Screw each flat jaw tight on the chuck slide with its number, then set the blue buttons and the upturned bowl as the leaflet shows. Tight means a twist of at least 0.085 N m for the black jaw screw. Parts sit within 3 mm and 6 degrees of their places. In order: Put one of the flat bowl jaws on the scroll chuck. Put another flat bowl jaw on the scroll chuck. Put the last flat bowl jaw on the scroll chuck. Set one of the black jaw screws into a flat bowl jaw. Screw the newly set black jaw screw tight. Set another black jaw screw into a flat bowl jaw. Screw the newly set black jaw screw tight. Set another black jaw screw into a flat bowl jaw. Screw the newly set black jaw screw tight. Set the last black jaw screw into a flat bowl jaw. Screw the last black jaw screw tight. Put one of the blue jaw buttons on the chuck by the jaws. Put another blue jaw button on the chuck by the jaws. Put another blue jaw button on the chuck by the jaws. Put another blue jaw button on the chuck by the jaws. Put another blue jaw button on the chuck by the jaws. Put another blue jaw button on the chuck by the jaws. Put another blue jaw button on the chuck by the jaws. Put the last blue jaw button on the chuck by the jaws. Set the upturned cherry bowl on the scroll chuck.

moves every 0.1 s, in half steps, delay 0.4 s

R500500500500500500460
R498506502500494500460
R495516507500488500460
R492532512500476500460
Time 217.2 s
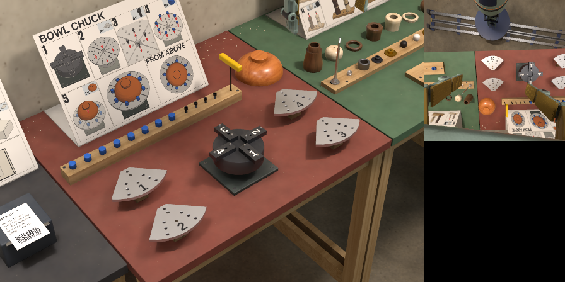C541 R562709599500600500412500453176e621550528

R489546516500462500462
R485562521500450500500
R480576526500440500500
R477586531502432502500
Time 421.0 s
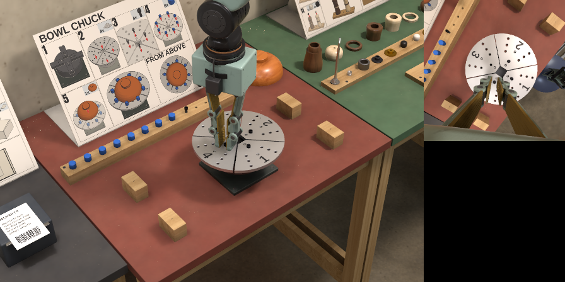C541 R504765562500600501595500469017e558580535

hold
hold
R500500500500502500484
hold
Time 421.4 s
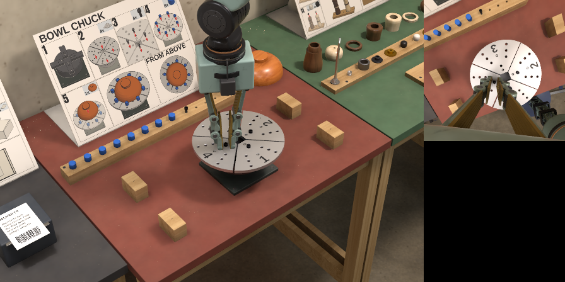C541 R504765562500600501598500518017e558580535

hold
hold
hold
hold
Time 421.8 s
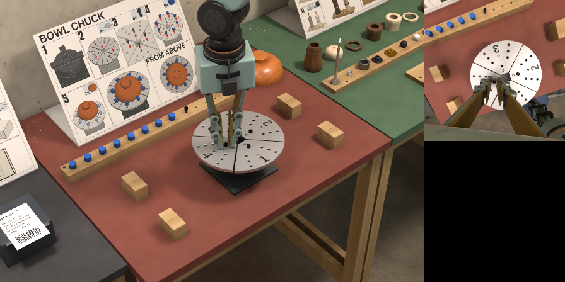C541 R504765562500600501598500518010e558580535

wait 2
R500500500500510500500
R500500500500542500500
R500500500500572500500
R500500500500584500500
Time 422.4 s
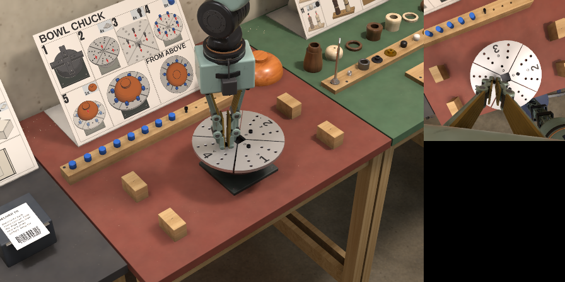C541 R504765562500600501598500518008e558580535

R500500500500584500500
R500500500500584500500
R498500500500584500500
R498500500500584500500
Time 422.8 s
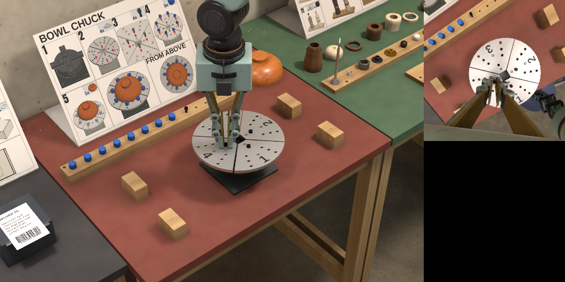C541 R504765562500600501598500482008e558580535

R498500500500584502500
R498500500500586502500
R498498500500586502500
R498498502500584500500
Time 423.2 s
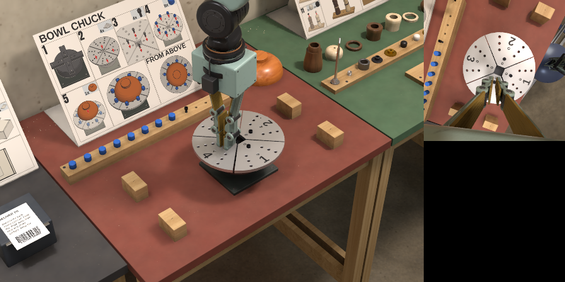C541 R504765563501600501569500428007e558580536

R498498502500584500500
R498500502500584500500
R500500502500586502500
R500500502500586502500
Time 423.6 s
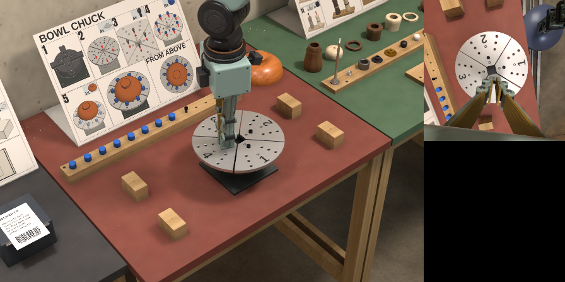C541 R504765563501600501514500401007e558580536

R500500502500582500500
R498500502500582498500
R500500502502582500500
R500500502502584502500
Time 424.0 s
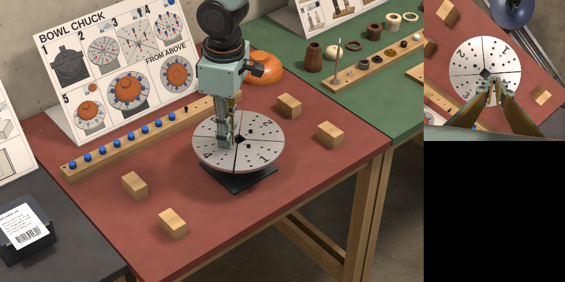C541 R504765563500600500453500412007e559580536

R500500502500584502500
R500500502498584498500
R501500504500586500500
R501500504502572500500
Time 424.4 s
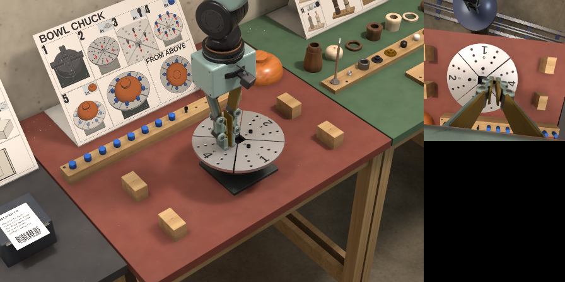C541 R504765563500600501411501455008e558580535

R500500500500472500500
hold
hold
hold
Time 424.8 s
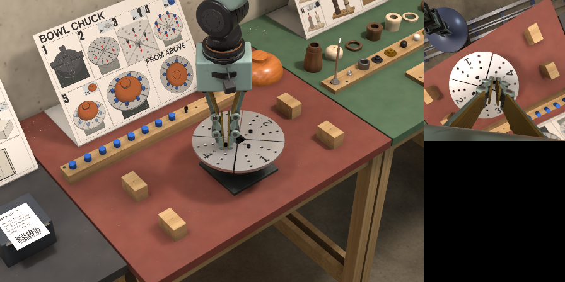C541 R504765563500600499401500514008e558580536

hold
R500500500498498500514
R500500500498498500511
R500500500500500500500
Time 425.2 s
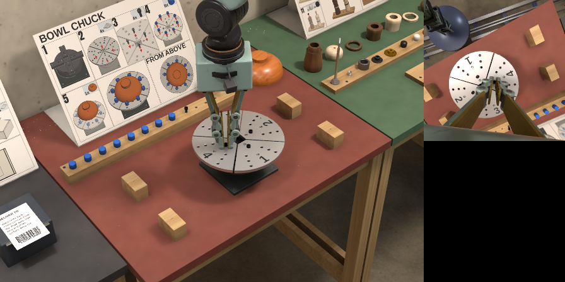C541 R504765563501600499400501495008e558580536

hold
R500496500
R500486502500498500500
R495478507500490500500
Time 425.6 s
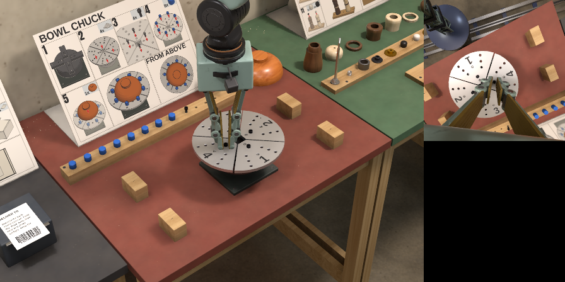C541 R504765563500600498400500495022e558580536

R489476518500478500500
R483482531500464500500
R477490545500448500505
R473494556500438500500
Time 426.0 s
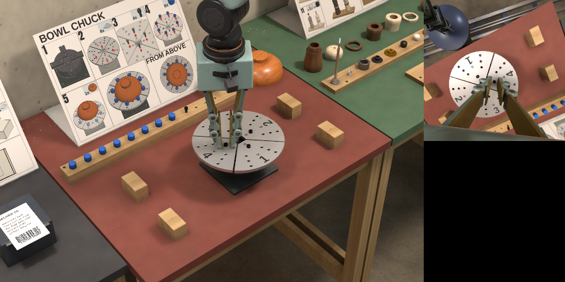C541 R504763563500600499400500494019e560579535

R472498562500430500500
R473500564502428500500
R471504564502426502497
R468506562502426502500
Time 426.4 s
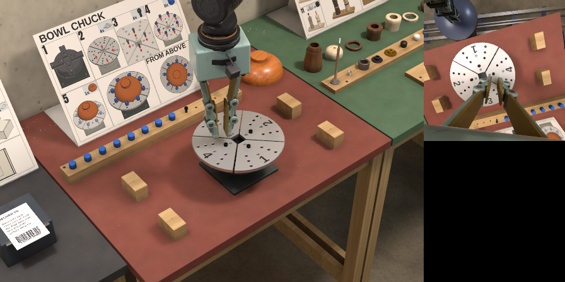C541 R500760571501600499407500464019e560580539

R470508562502426502500
R468512562502428502500
R468514561503428504500
R472516560503426504500
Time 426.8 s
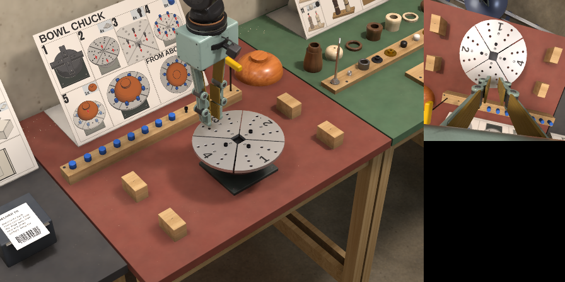C541 R493760584501600499438500421021e557586547

R474518561503426504500
R472524562502428502500
R470528562502430502500
R471536556503434504500
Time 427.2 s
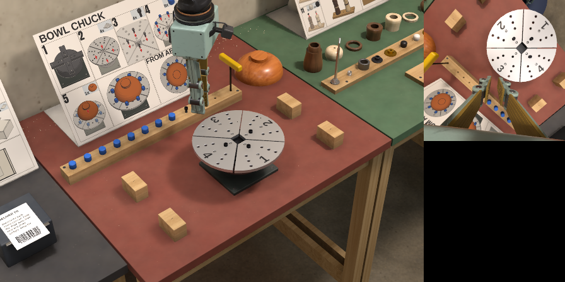C541 R486762596501600499487499401021e553593554

R478540547503444504500
R484538533503460504500
R489534518502478502500
R495522507504490501500
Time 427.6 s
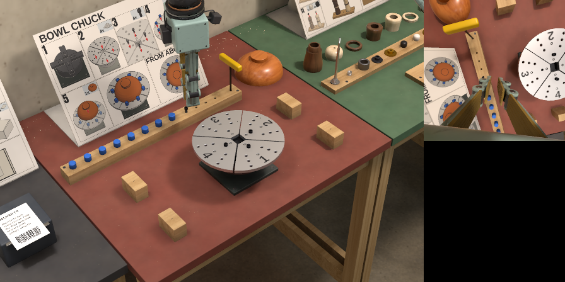C541 R480767609501600499539499408021e549602562

R496512501
hold
hold
hold
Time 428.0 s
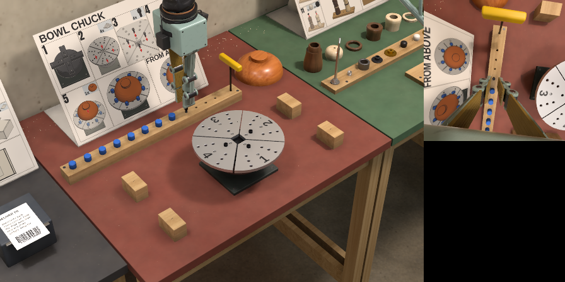C541 R477775615501600499562498421021e546609566

hold
hold
hold
R504508501
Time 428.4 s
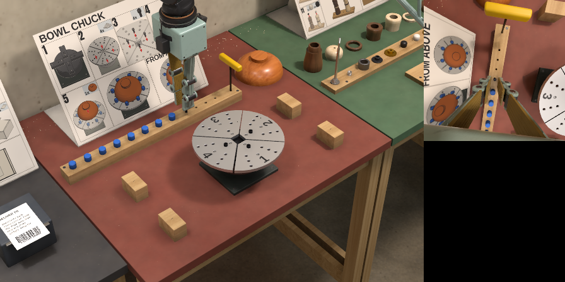C541 R477776615500600501562500422021e545609566

R506516501
R506520501
R502516500498502502479
R500508500
R500502500500500500500
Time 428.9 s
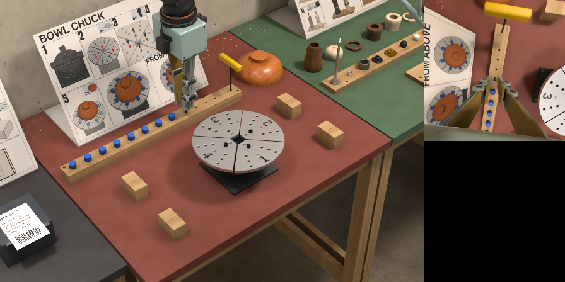C541 R477777615500600501562500422021e545609566

hold
hold
hold
R500498500
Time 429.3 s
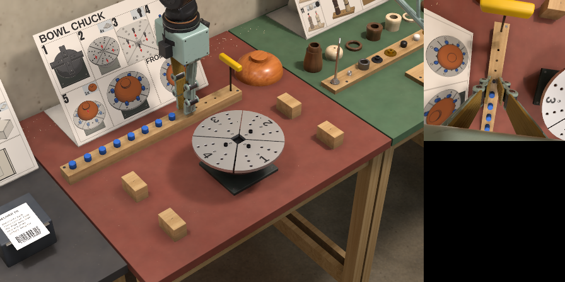C541 R478779615500600500561500421010e545610567

R498484500
R500468498500496500500
R508450488500484500500
R518444476500470500500
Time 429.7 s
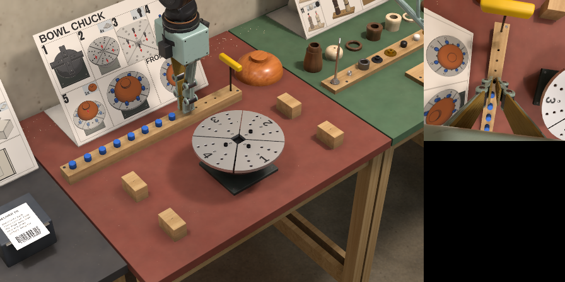C541 R478779615500600500562500421009e545610567

R530444462500452500500
R536450451500438498500
R539460444497430496500
R540466442497426496500
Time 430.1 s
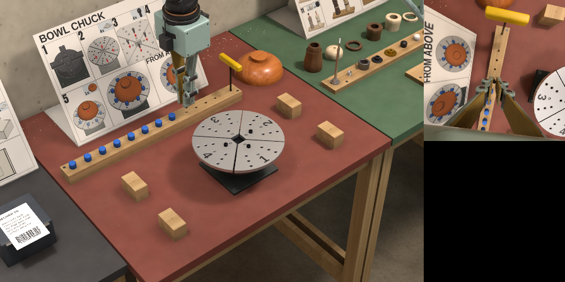C541 R479770613499600501570501429009e549603563

R540476440497426496500
R540480438497426496500
R536484441497426496500
R538486440497426496500
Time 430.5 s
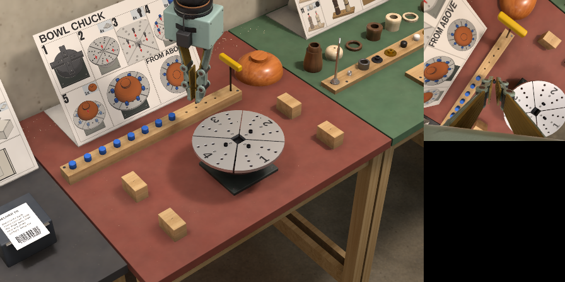C541 R488761602498600501596502471009e556591555

R538490440498428498500
R537496443498430498500
R534504449498436498500
R527510459498448498500
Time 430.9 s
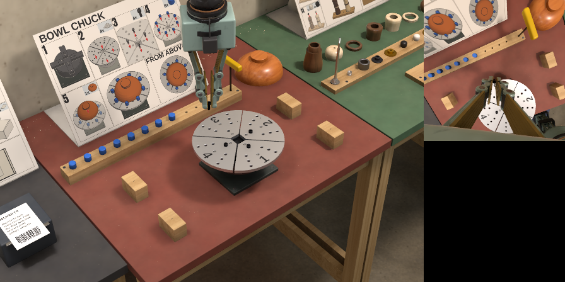C541 R496757589499600501597501524009e561583548

R519514472498466498500
R511516484498480498500
R503512493
R502504498500498498500
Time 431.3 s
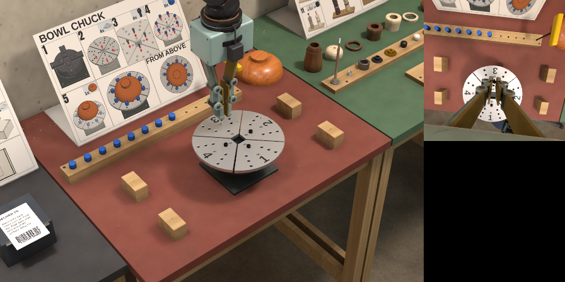C541 R503758579498600501576501565009e564579542

hold
hold
hold
hold
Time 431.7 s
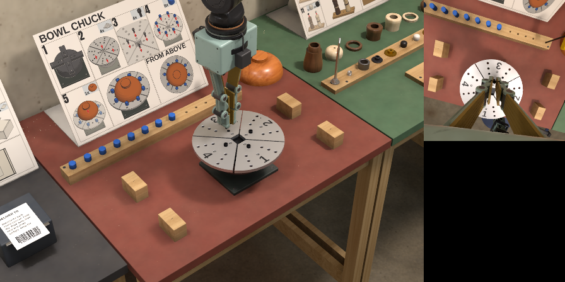C541 R505760576499600500570501572009e563579542

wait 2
R504502497
R506502497
R504504499
R502504500
R500506500
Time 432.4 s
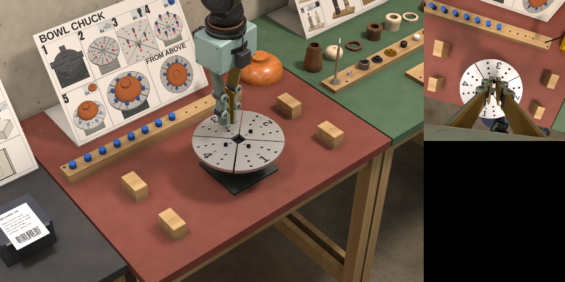C541 R505760576500600500570500572009e563579542

R500506500
R500510500
R500512500
R500498502
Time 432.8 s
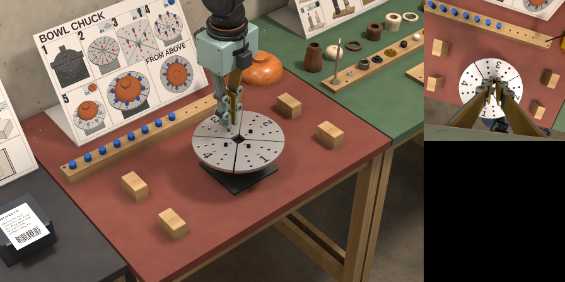C541 R506761576500600500570500572009e563579542

hold
R500492500
hold
hold
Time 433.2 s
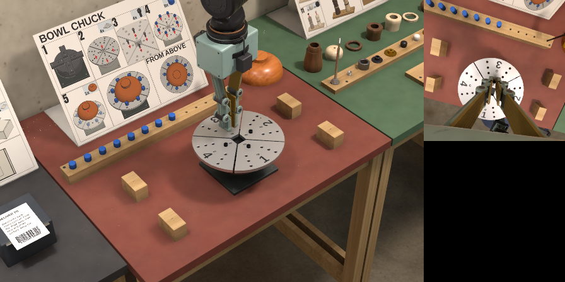C541 R506762576500600500570500572009e562580543

hold
R500494502
R498488502
R493488505
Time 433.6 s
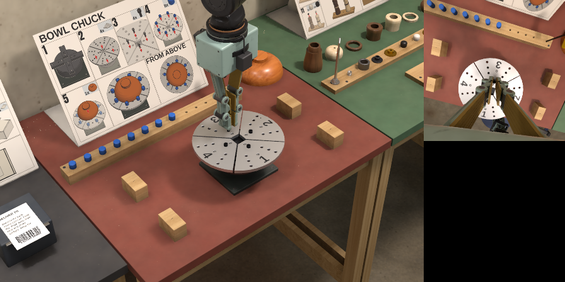C541 R506761576500600500570500572009e563580543

R489496508
R491502508
hold
R500500500500500502500
